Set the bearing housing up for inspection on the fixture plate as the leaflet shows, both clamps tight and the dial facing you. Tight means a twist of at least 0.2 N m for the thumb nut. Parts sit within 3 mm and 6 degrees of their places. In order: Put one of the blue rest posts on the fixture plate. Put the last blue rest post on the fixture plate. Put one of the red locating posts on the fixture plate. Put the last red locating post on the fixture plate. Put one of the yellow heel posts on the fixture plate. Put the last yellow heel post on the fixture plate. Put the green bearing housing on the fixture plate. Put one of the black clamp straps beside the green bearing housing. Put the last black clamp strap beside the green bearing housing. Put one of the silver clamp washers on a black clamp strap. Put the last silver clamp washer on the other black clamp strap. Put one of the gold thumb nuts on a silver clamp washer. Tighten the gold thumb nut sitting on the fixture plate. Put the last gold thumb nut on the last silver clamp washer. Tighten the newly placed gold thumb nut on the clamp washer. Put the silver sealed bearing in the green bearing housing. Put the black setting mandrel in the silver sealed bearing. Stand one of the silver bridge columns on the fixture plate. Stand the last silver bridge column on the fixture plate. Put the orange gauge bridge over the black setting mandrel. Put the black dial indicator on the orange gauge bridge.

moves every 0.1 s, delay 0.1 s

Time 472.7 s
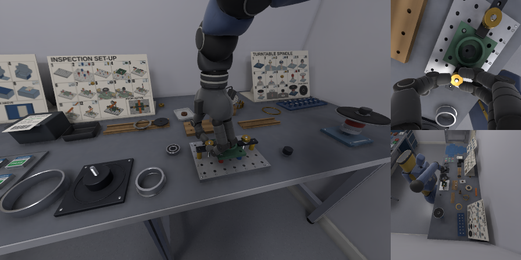C534 R510564324500600500557500418013t500480658i515514659m485517660e618456310 E497534

R500498498501508500500
R500498498501507500500
R499498498500506500500
R499498498500504500500
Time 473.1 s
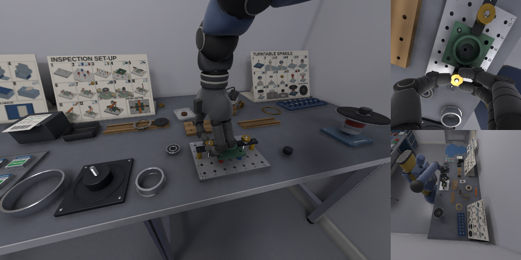C534 R510564324500600501549500413013t500480658i515514659m485517660e618457310 E497534

R500498499500503500500i500490495m500487493
R500498499500503499500
R499498499500504499500
R499498499501504500500
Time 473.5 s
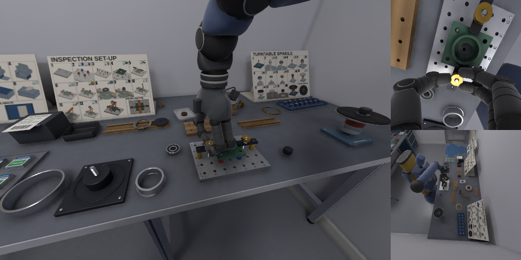C534 R510564324501600500546500411013t500480658i515514659m485517660e618457310 E497534

hold
R500498498500503500500
R499499498500504500500
R499499498500504500500
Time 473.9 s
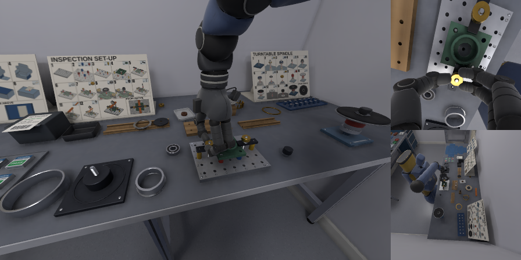C534 R510564324501600500543500410013t500480659i515514659m485517660e618457310 E497534

R499498498500503500500e502499497
R499498498500503500500
R499498498501505500500
R499499499501507500500
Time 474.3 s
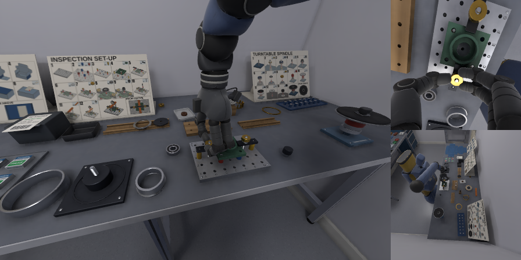C534 R510564324500600500539500408013t500480659i515514659m485517660e618456310 E497534

R499499498500508500500
R499499498500508500500
R499499498500508499500
R499499498500508499500i500493496
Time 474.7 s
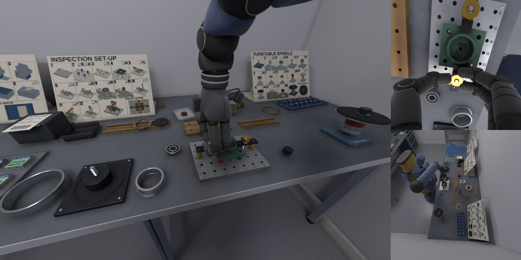C534 R510564324500600500530500404012t500480658i515512659m485518660e619457310 E497534

R498499498500508500500
R499498498501508500500
R498498498501506500500
R498499498500504499500
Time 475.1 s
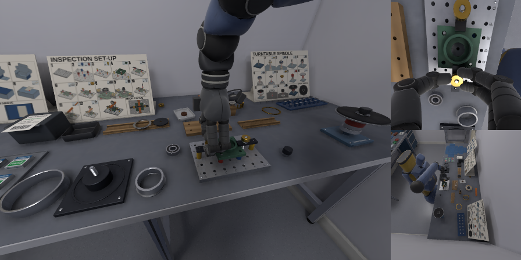C534 R510564324500600501520501402012t500480659i515511659m485518660e619457310 E497534

R498499498500503500500m500484492
R498499498500503500500
R498498499501503500500
R498498499501503499500
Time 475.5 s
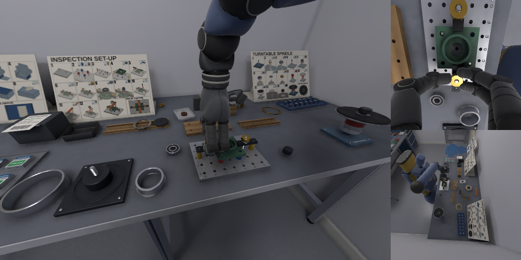C534 R510564324500600500516500401012t500480658i515511659m485518660e619458310 E497534

R498499498500505499500
R498499498500507499500e500499499
R498498498500508500500i500496497
R498498498501507500500
